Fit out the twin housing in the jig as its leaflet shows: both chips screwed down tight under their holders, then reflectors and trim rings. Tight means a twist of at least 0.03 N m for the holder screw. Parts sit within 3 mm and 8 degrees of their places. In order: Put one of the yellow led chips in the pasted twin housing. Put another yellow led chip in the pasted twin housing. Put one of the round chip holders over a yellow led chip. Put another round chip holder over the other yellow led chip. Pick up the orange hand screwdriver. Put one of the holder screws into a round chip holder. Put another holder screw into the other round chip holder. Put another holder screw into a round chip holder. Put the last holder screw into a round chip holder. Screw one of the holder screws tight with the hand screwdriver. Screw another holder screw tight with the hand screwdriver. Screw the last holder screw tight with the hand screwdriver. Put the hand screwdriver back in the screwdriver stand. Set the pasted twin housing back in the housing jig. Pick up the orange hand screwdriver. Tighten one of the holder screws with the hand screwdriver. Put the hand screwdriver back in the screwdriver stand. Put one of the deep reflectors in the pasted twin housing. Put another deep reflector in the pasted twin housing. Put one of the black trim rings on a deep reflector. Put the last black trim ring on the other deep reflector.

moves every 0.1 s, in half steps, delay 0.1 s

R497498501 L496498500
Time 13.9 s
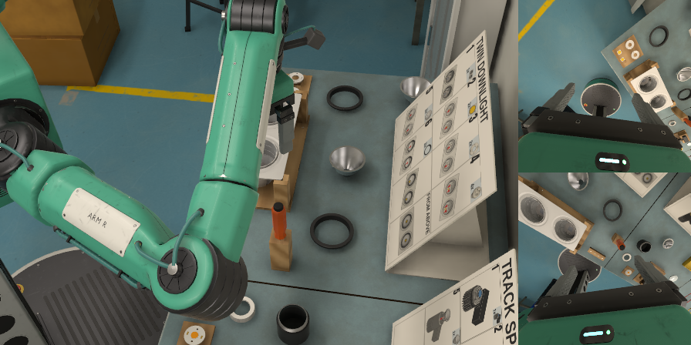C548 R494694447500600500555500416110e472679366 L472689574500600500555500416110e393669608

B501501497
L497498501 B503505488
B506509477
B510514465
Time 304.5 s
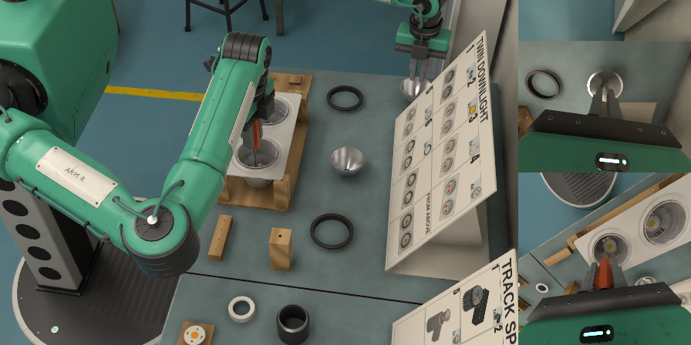C548 R485736483499600501549499587025e454698397 L577753545500600500594500465009e496698591

hold
hold
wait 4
R497498501498480499500
R497498501498446499500
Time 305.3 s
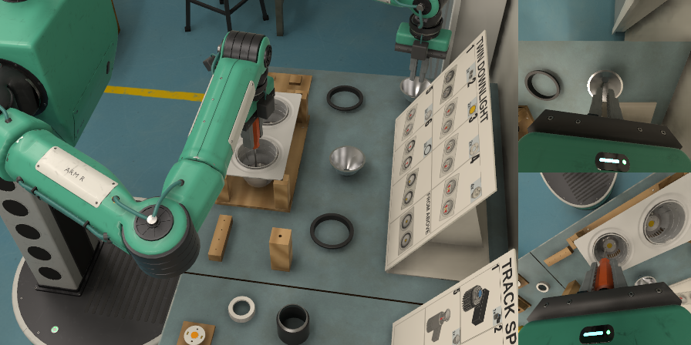C548 R485736483499600501547499588025e454698397 L577753545500600500594500465009e496699591

R498498499500422500500
R498498499500414500500
R498498499500414500500
R497498501500414500500e499474497
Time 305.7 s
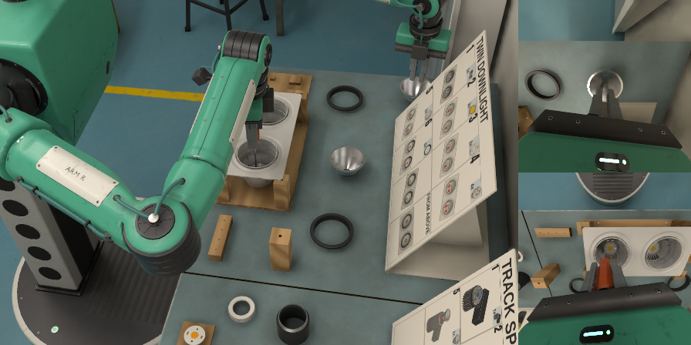C548 R485736483499600500494500600025e454697397 L577753545500600500594500465009e496699591

R497498501500414500500 Le501502487
R496496499501414498500e499482497
R496502499500412500500
R501496498500412500500
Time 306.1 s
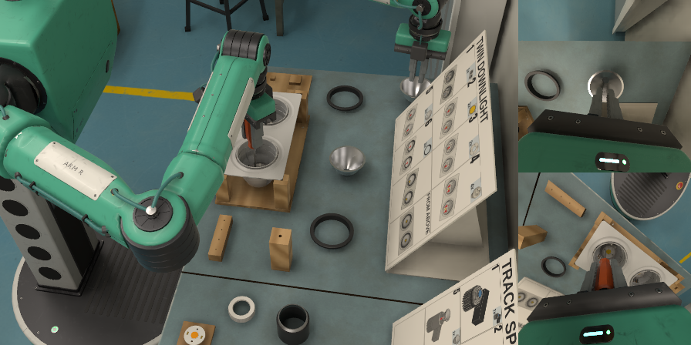C548 R485736483499600499435500576025e454694397 L577754545500600500594500465009e496699591

R497498501500412500500
R497498501500412500500
R498498499500414500500
R498498499500414500500
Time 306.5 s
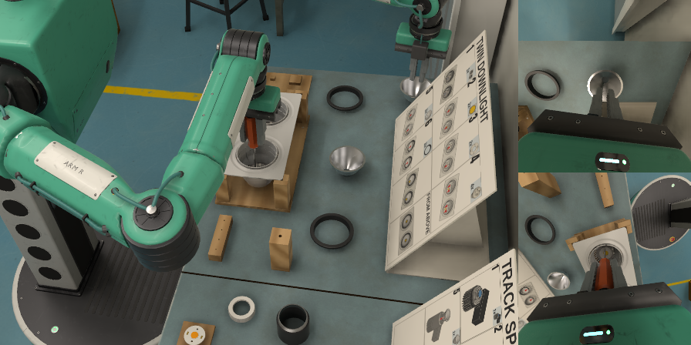C548 R485736483500600499403500522025e454693397 L577753545500600500594500465009e496699591

R498498499500412500500
R498498499500412500500
R500498500500412500500
R500498500500412500500
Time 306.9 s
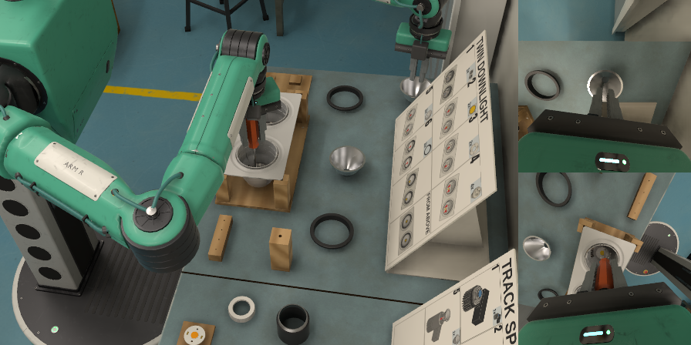C548 R485736483501600499409500459025e454694397 L577753545500600500594500465009e496699591

R497498501500414500500
R496498500500414500500
R498498499500432500500
R498498499500466500500
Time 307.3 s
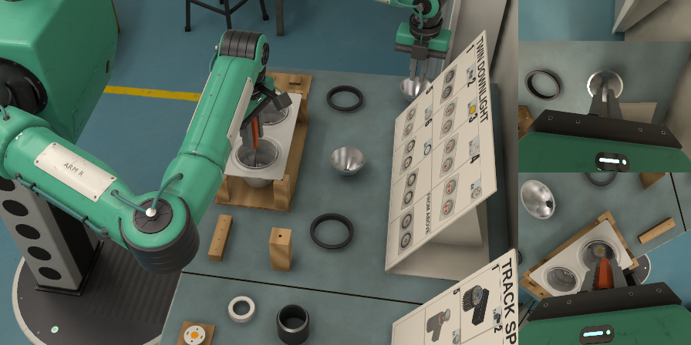C548 R485736483501600499450500413025e454694397 L577753545500600500594500465009e496699591

hold
hold
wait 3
R499498502
hold
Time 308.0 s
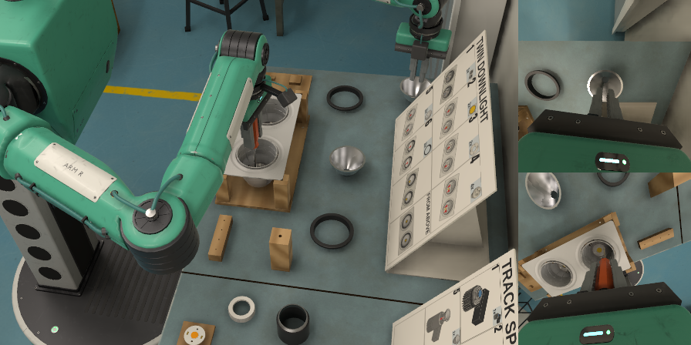C548 R485736483501600499457500410025e454694397 L577753545500600500594500465009e496699591

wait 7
R498500499
R500502500
R499504502
R497504501
